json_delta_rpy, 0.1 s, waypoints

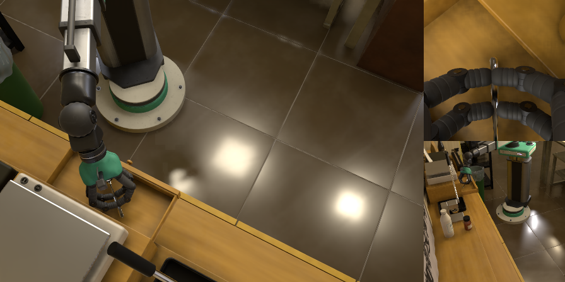R 839 -129 158, 55 4 -84, 8 -100 0, 0, tips 18 -7 130, 18 4 130, -18 9 130, -18 -9 130. Camera 1144 6 1110, -38 13 -92, 31 95 1

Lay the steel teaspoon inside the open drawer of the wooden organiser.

{"arm": {"position": {"x": 0.1, "y": 0.0, "z": -14.7}, "rotation": {"roll": 0.2, "pitch": -1.1, "yaw": -0.5}, "thumb": {"thumb_x": 0.0, "thumb_y": 4.2, "thumb_z": -2.6}, "index": {"index_x": 0.0, "index_y": -7.0, "index_z": -4.6}, "middle": {"middle_x": 0.0, "middle_y": -8.3, "middle_z": -4.5}, "ring": {"ring_x": 0.0, "ring_y": 8.3, "ring_z": -4.5}}}
